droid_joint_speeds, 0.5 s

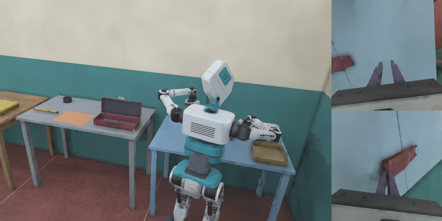R joints 71 40 -78 85 -91 58 -125, 577 -107 840, 23 49 -84, 21 82 54, 6. L joints 103 51 -100 91 -82 90 -131, 500 297 942, 0 0 -100, -17 99 0, 30. Torso joints 328. Base. Camera -1425 -405 1895, 82 41 -40, 47 -88 5

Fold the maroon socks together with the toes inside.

[-0.05, 0.02, 0.00, -0.05, 0.02, -0.04, -0.09, 0.96, 0.00, 0.00, 0.00, 0.00, 0.00, 0.00, 0.00, 0.77, 0.000, 0.000, 0.000, 0.000]
